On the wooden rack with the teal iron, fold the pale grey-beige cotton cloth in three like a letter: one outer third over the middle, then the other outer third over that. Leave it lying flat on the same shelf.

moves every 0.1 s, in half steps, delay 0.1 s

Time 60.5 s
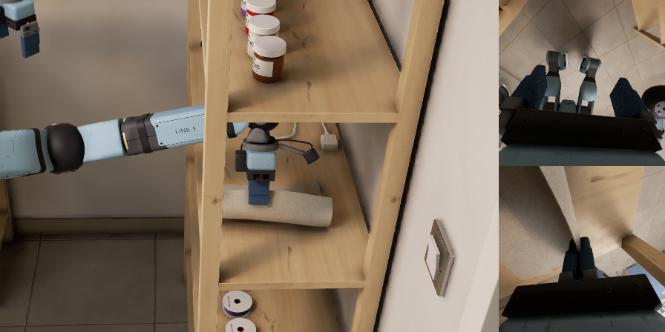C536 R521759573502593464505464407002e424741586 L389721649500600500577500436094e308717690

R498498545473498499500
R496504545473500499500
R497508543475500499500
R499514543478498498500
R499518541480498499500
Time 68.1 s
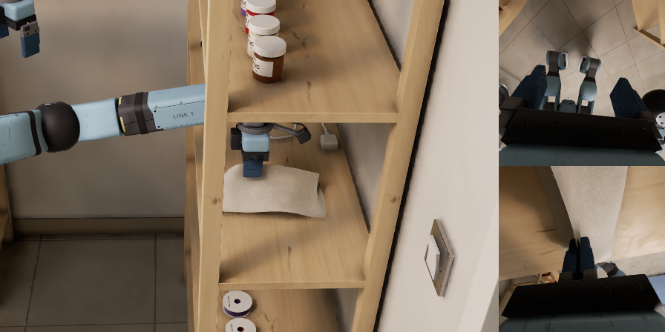C536 R518762599501599489509488401002e420733592 L389721649500600500577500436094e308717690

R500504506464498496500
R498506506464498496500
R498506506466500497500
R500504508468500497500
R499506510473500499500
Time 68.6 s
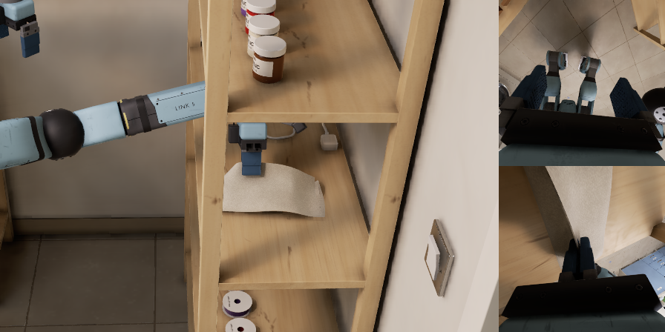C536 R518763601505590456508456411002e422736590 L389721649500600500577500436094e308717690

R499510512482500499500
R501512513
R501510513
R500510515500502500500
R500510515502502501500
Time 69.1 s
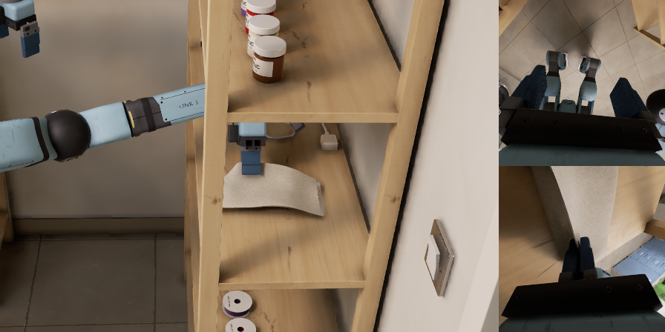C536 R518766604505584446508446416002e425735588 L389721649500600500577500436094e308717690

R502512515502502501500
R502510515502502499500
R501508513504502499500
R501506511504502501500
hold
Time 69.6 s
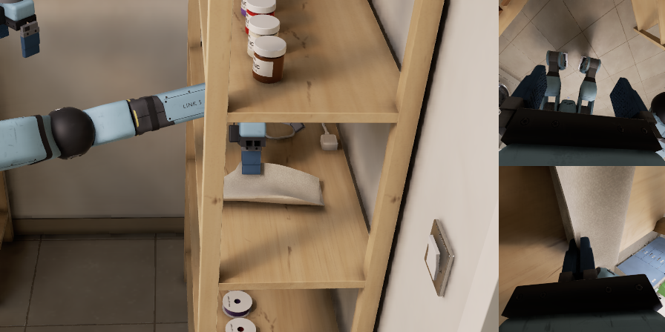C536 R518768608504585448506448415002e427733587 L389721649500600500577500436094e308717690

R501502502
hold
hold
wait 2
R501500498500504500500
R499500496500508500500
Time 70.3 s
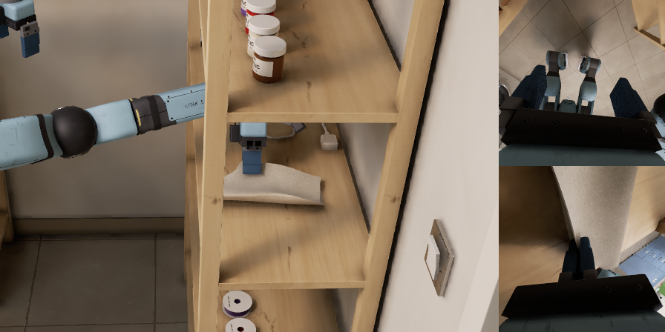C536 R519769609503586448506448415002e428732586 L389721649500600500577500436094e308717690

R500500494500514500500
R500500494498518499500
R500498492498522499500
R499496489500524500500
R499498489500524500500
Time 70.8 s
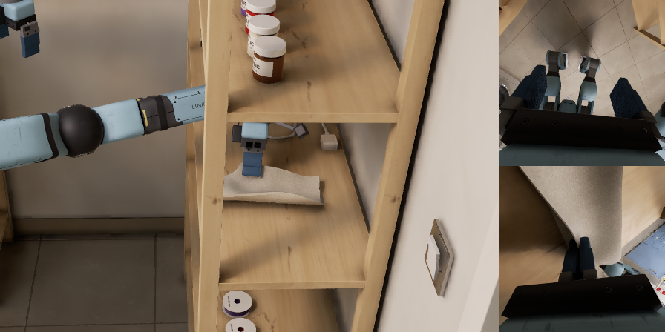C536 R519768607495585448492448415002e432729584 L389721649500600500577500436094e308717690

R499500489498524499500
R499500489498524499500
R499498489499522502500
R500498492500516500500
R501500496500508500500
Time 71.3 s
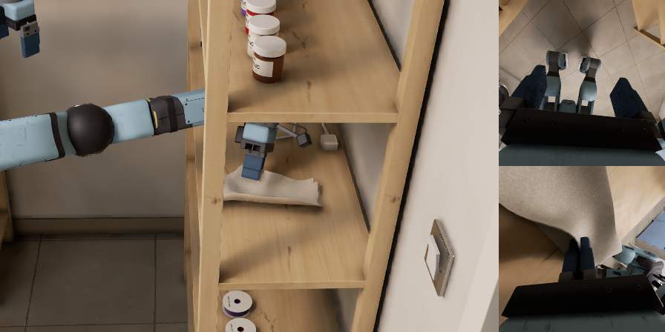C536 R518768604484585449474447419002e437726580 L389721649500600500577500436094e308717690

R501500498500504500500
hold
hold
hold
R500502500502498501500
R502502499502498499500
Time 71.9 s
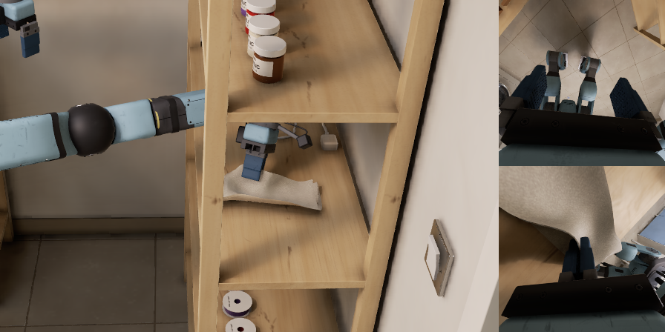C536 R518768603482585450472447420002e438725579 L389721649500600500577500436094e308717690

R505502497505496497500
R507502498509492496500
R507502496514490495500
R508502494516488494500e471516521
R508506492516486494500e474514520
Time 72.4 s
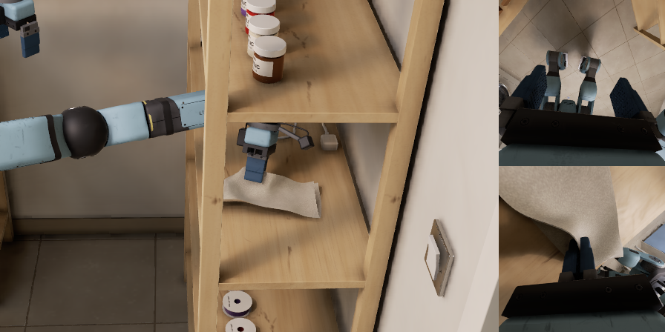C536 R520769602488590457476455414002e434729582 L389721649500600500577500436094e308717690

R510506494516486496500e480514513
R510504494518486497500
R512504495518486497500
R512504493517486498500
R510504494517488498500
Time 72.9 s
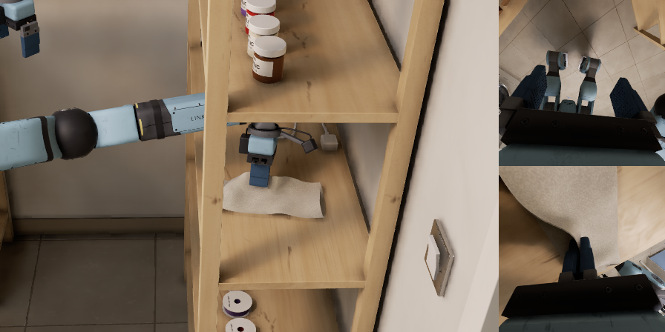C536 R523770601496596471487471405002e429732585 L389721649500600500577500436094e308717690

R509504496515490498500
R507504498513490499500
R505502497508492500500
R503500497504496499500
hold
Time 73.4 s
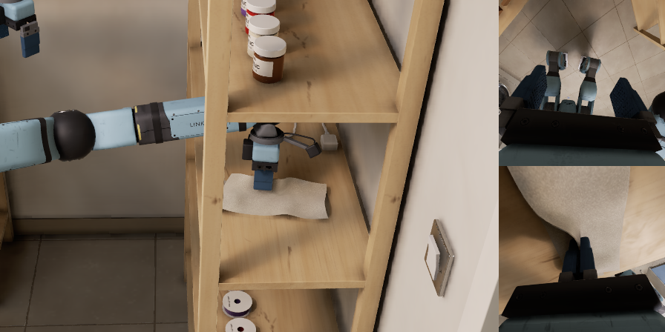C536 R525771600499598482496482402002e428733586 L389721649500600500577500436094e308717690

hold
hold
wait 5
R499500502
R495500503
R491500504
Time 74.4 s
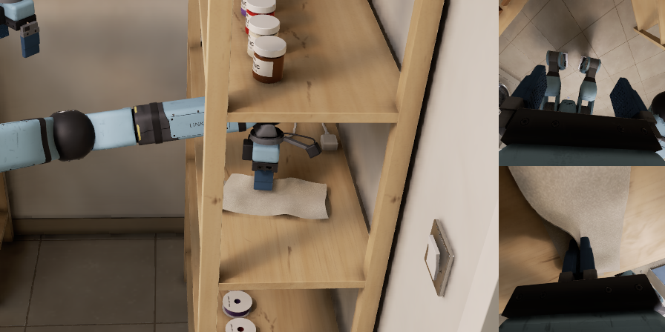C536 R525771600499598482496482402002e428733586 L389721649500600500577500436094e308717690

R489500503498500501500
R489500503496500501500
R486502505494500500500
R486502506492500500500
R488500507485500500500
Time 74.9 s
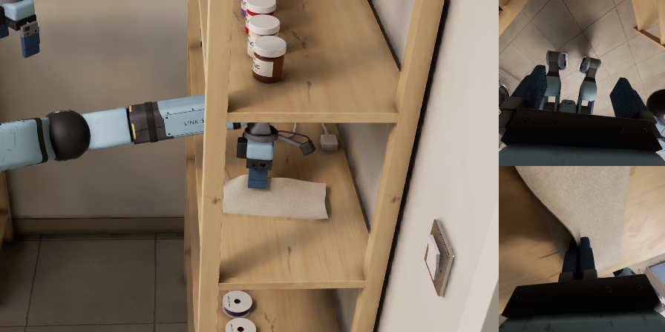C536 R521771601499598478496478402002e425735588 L389721649500600500577500436094e308717690

R488500505481500501500
R491502502475498501500
R496502501473498501500
R498502501470498502500
R497502503470498502500
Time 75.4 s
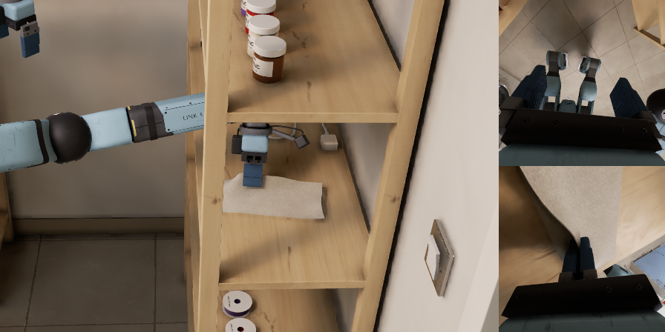C536 R519771602499591458497458409002e425736587 L389721649500600500577500436094e308717690

R498500501471498500500
R499500502471498500500
R499500502475498501500
R500500500481500501500
R500500500487500501500
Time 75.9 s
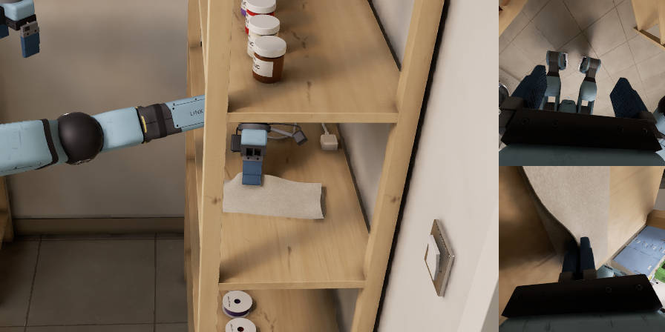C536 R519771602499576436499436424002e432733583 L389721649500600500577500436094e308717690

R502500501492500500500
hold
hold
hold
R499498498500500500514
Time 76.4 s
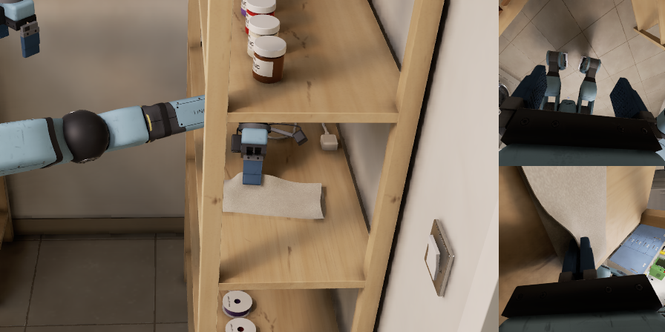C536 R519771603499573432498432427002e435730581 L389721649500600500577500436094e308717690

R499494496500500500516
R500494494
R499494496502500501500
R499498502504498501500
R500498508506500500500
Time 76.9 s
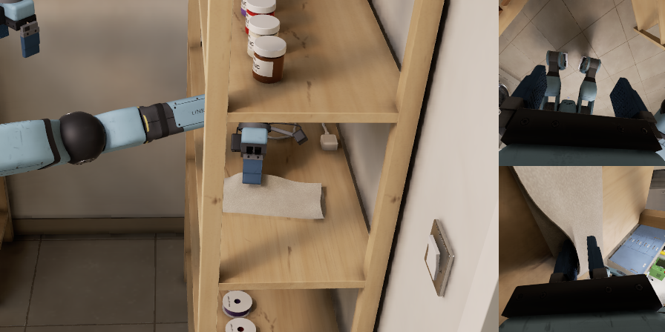C536 R519770601499574433499433426018e433732582 L389721649500600500577500436094e308717690

R500500515509500498500
R500500516513500499500
R499500518516500500500
R499500518518500501500
R499500518519500499500
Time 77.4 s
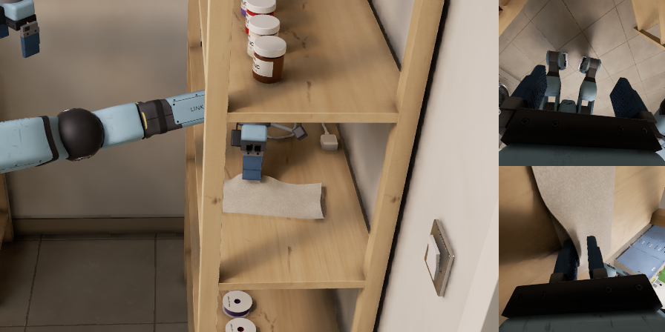C536 R519770606499581442499442419018e432731583 L389721649500600500577500436094e308717690

R501498519519500499500
R499498518521500500500
R500494516521500500500
R500494516519500499500
R500492515516500500500e488490513
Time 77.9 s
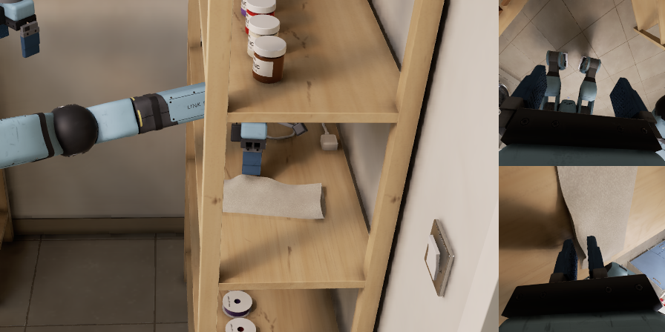C536 R518769611499591458498458409018e429731586 L389721649500600500577500436094e308717690

R499490510516500500500e488490513
R498488508515500500500
R498490506511500499500
R501492504506500500500
hold
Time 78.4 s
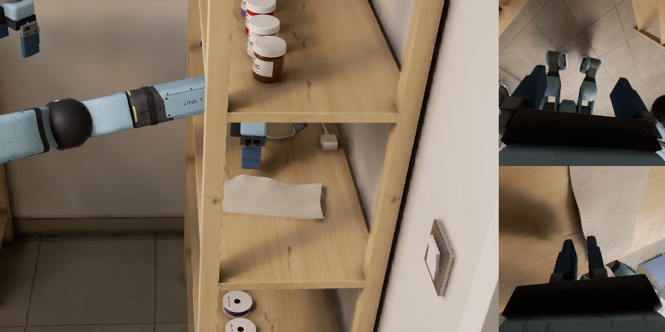C536 R518767613500596471498471404018e426729589 L389721649500600500577500436094e308717690

R501498498502500501500
R501500498
hold
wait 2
R502500499502500501500
R505500495504500499500
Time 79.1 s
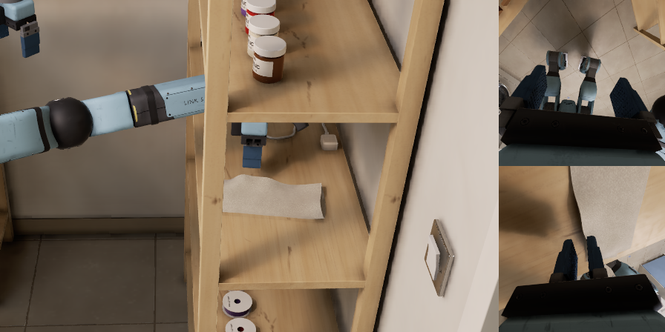C536 R518766613499596472498472404018e426729589 L389721649500600500577500436094e308717690

R510500494506502500500
R512500493510502501500
R515500490513502499500
R514502487515502498500
R516504486515502498500
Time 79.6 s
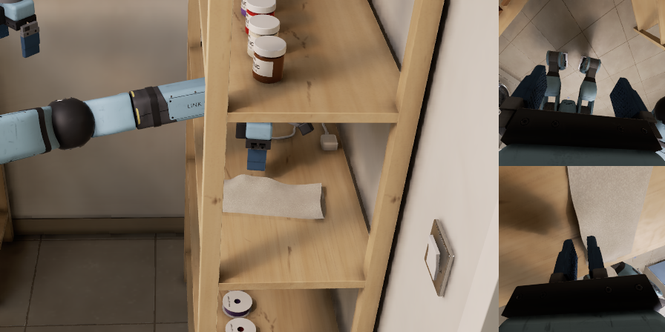C536 R521766611499598479497479402018e427728588 L389721649500600500577500436094e308717690

R517506484516502500500
R514510485516500500500
R512514487515500498500
R507520489513500499500
R500522492510500501500
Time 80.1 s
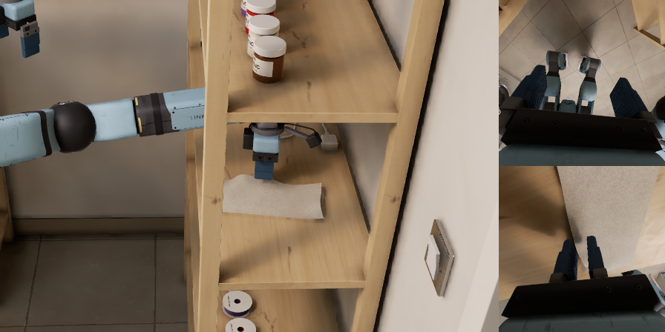C536 R525769607500600494496494400018e428730587 L389721649500600500577500436094e308717690

R495524495506500500500
R486518498
R479510500
R475504501500500500500
R477500502
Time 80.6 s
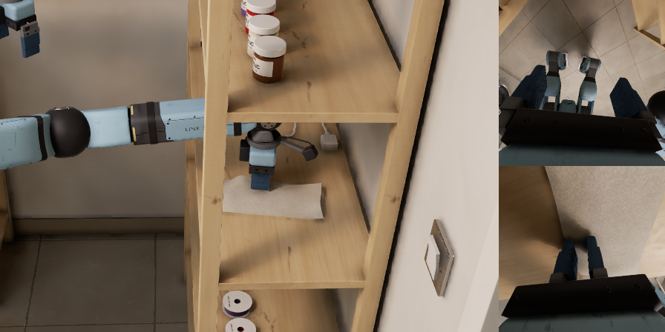C536 R523774606500600500496500400018e424734588 L389721649500600500577500436094e308717690

R479500502
R479502500
R481502501
R487500501
R492498500
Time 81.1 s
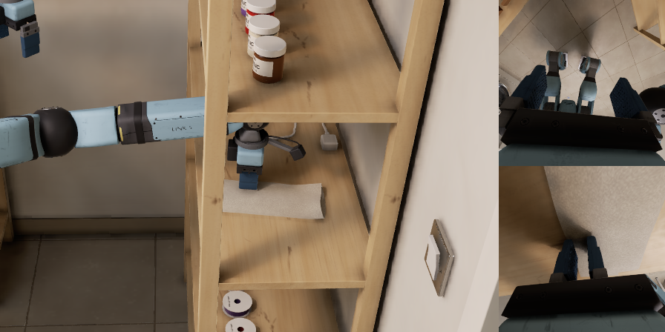C536 R517774606500600500496500400018e418736592 L389721649500600500577500436094e308717690

R494500500e494494507
hold
hold
hold
R500496500
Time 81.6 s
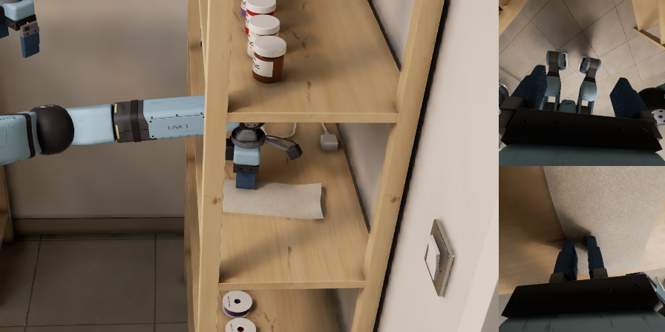C536 R516774606500600500496500400018e417736593 L389721649500600500577500436094e308717690

R500492500501500498506
R498484499501500496500
R496478499499500496520
R492472498500498494500
R489470495500498492518
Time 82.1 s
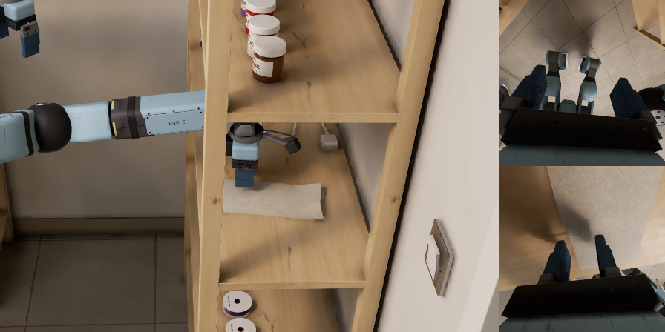C536 R515770606503600500496500400038e415735594 L389721649500600500577500436094e308717690

R486472492499498489500
R484474489499496489518
R483476487499496489500
R483476485499496489516
R485478488501496490500
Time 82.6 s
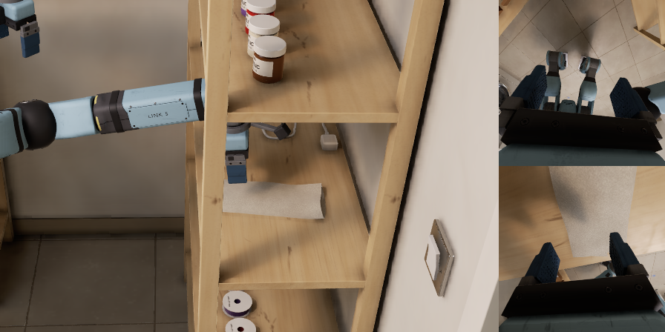C536 R511762603513599500499500400085e408736598 L389721649500600500577500436094e308717690

R486482490500498492504
R489490493500498494500
R493494496
hold
hold
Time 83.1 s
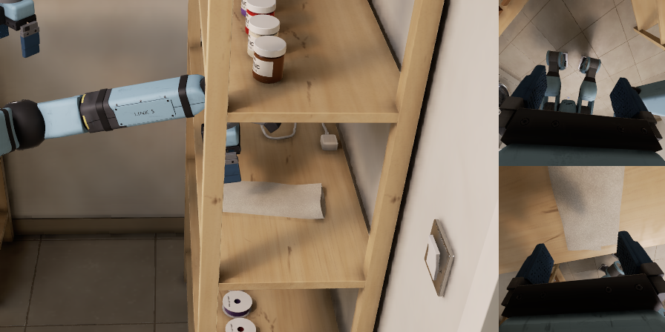C536 R508759601519598501502500400094e402738600 L389721649500600500577500436094e308717690

hold
R501500498e503508497
Re508528486
Re513544475
Re517546469
Re517544469
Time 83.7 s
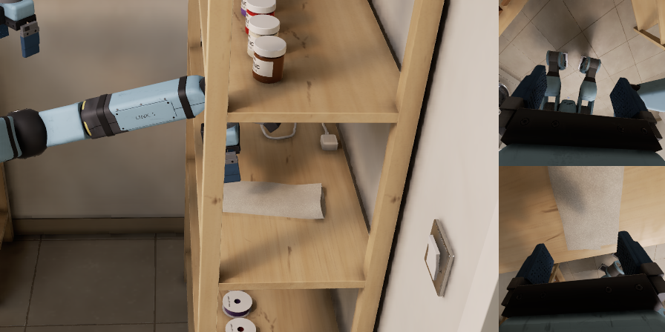C536 R508758601519598500501500400094e404743597 L389721649500600500577500436094e308717690

R497500497e510534478
R492498492e499524487
R482496483501500498500e487518494
R471496476501498498500
R463494469501498498500
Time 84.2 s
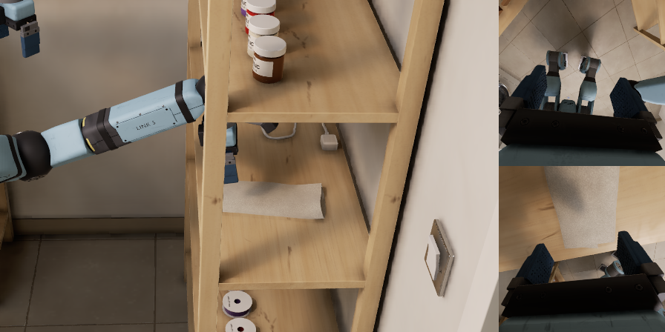C536 R506758599520598500502500400094e405752592 L389721649500600500577500436094e308717690

R460494464499498498500
R457492459499498498500
R456490457501498498500
R456492457501500496500
R456492457499500498500
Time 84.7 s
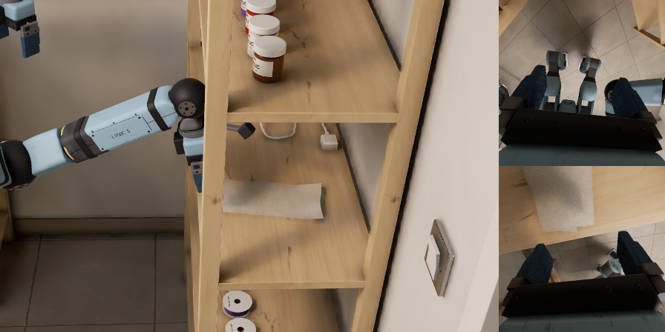C536 R494756589522597501504500400094e396758592 L389721649500600500577500436094e308717690

R457492459499498498500
R459494462e479530486
R464494465499498498500e490538475
R473496472e494530478
R483498479500500500500
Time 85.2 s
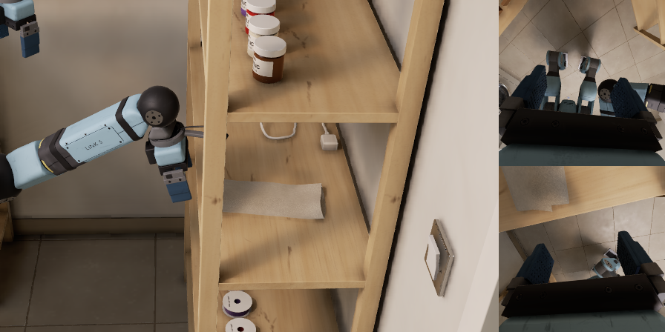C536 R483754578526597501505500400094e389766588 L389721649500600500577500436094e308717690

R489498487
hold
hold
hold
hold
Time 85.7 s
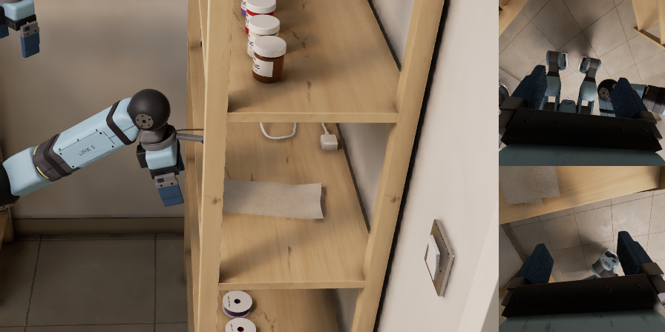C536 R480753575526597501505500400094e389768587 L389721649500600500577500436094e308717690

hold
hold
hold
hold
hold
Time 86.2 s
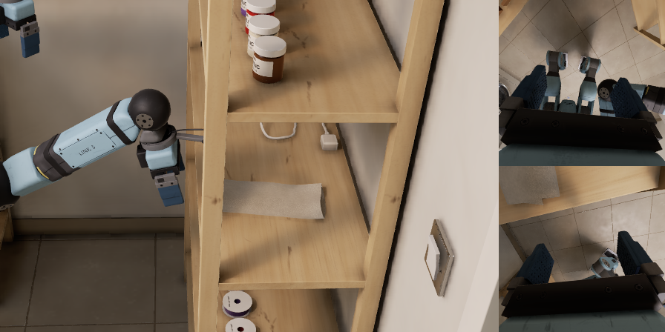C536 R480753575526597501505500400094e389768587 L389721649500600500577500436094e308717690

done
